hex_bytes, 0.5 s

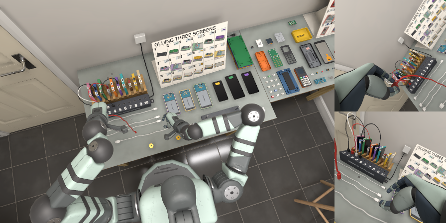R 11 1102 241, -41 91 -9, -21 0 98, 13, tips 13 21 105, 13 57 106, 5 36 63, -8 34 56. L -219 831 210, -6 100 -1, 20 0 -98, 4, tips 12 -28 105, 13 -51 105, 5 -37 52, -8 -36 47. Base. Camera 1253, 2 96 26, 100 -2 0

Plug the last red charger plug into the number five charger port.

7FB8017FF800800800D7D8008008008008008008008008008008008008077F8800800800800FFF80080080080080080080080080080080080076E95B907
